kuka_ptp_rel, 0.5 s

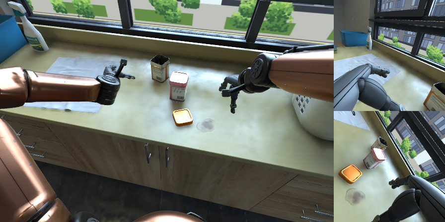R joints -40 22 -32 109 0 19 -13, 509 -81 1055, 0 1 -100, 94 34 0, 81, tips 12 -11 103, 19 89 104, 6 89 105, -8 34 55. L joints 52 35 48 115 32 -47 6, 599 322 1022, 79 -31 -53, -36 -93 0, 81, tips 12 11 103, 20 -90 104, 5 -90 105, -8 -34 55. Torso joints 97. Camera 56 17 1483, 63 15 -76, 22 -97 0

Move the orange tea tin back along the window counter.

END
